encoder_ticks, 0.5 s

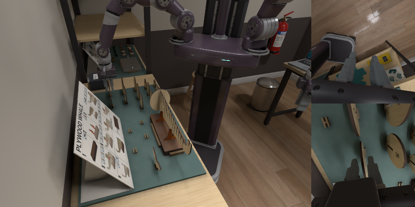R joints 48 48 23 84 0 25 92, 345 -506 131, 0 0 -100, -63 77 0, 22. L joints 43 17 29 114 2 20 -135, 287 398 230, 1 -1 -100, 100 0 1, 32. Torso joints 856. Base. Camera 1098 110 708, -74 -32 -59, -40 92 -1
2597,2595,2307,3004,2051,2336,3097,22,2541,2239,2382,3348,2067,2271,514,32,856,0,0,2048

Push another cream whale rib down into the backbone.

2597,2602,2307,2999,2050,2334,3098,0,2540,2240,2382,3348,2066,2270,515,32,856,0,0,2048
